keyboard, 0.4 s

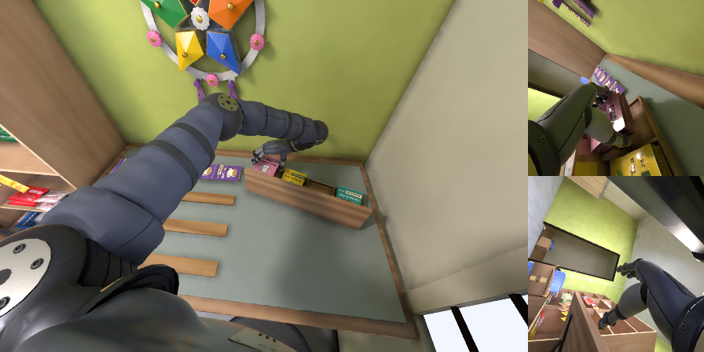R -209 629 -44, -87 1 50, -47 -33 -82, 96, tips 15 -12 123, 21 106 124, 4 106 125, -13 107 122, -28 104 102. L 18 521 517, -26 96 -11, 90 20 -40, 79, tips 15 1 125, 21 -94 125, 4 -93 125, -12 -93 122, -28 -92 108. Base. Head 26 49. Camera 603, 0 75 66, 100 0 0

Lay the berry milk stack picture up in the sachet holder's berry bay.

L> f23 s1 x14 thumb 0 2 1 middle 0 -1 0
